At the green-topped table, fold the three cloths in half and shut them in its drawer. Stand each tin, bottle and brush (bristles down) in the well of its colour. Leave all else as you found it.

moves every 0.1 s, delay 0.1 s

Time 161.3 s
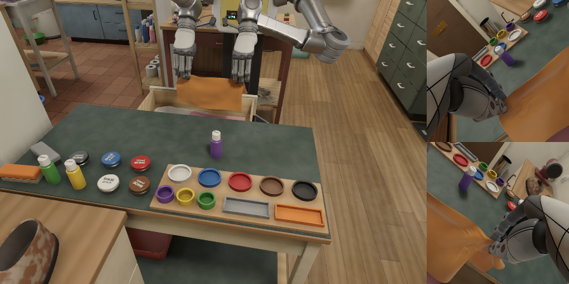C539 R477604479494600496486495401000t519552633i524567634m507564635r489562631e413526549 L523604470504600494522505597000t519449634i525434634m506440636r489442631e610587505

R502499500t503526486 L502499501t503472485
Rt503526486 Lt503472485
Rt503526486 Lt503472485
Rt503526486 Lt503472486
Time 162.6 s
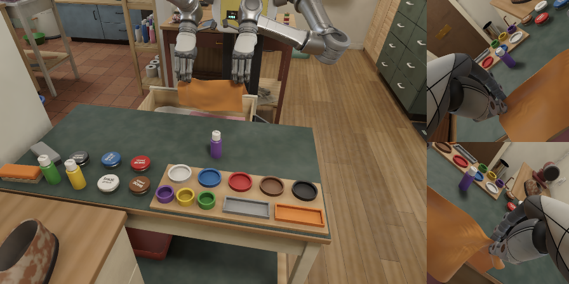C539 R478609479493599490487489401000t519552633i524567634m507563635r489562631e413528548 L523605471503599489522511597000t519449634i525434634m506440636r489442631e611589506

R502523507491500501500t503526486 L500504508492500502500t503472485
R503524508491500501500t503526486e502518492 L500505508491500502500t503472485
R503524508491500501500t503526486e504519491 L499505508491500502500t503472486
R504522507491500502500t503526486 L498504508492500502500t503472486
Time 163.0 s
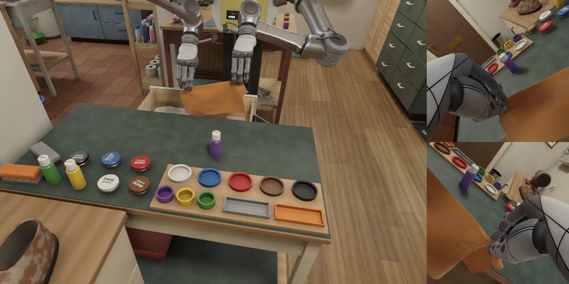C539 R478619481492597478487477404000t519552633i524567634m507563635r489562631e413534545 L523607473500597476521524595000t519449634i525434634m506440636r489442631e612592508

R504520506492500502500t503526486 L498504507493500502500t503473486
R503516505494500501500t503526486 L498503506494500501500t503473486
R502512504496500500500t503526486 L498502505496500501500t503473485
R502506503497500500500t503526486 L499500503t503473486
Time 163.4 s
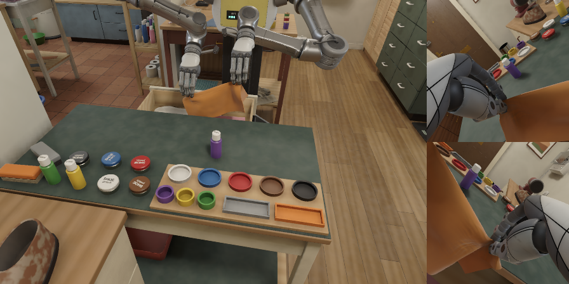C539 R479626483491595469487468406000t519552633i524567634m506563635r489562631e414542542 L522609475498594467521532592000t519449634i525434634m506440636r489442631e613595509

Rt503526486 Lt503473486
Rt503526486 Lt503473486
R500499501t503526486 Lt503473486
Rt503526486 Lt503473486
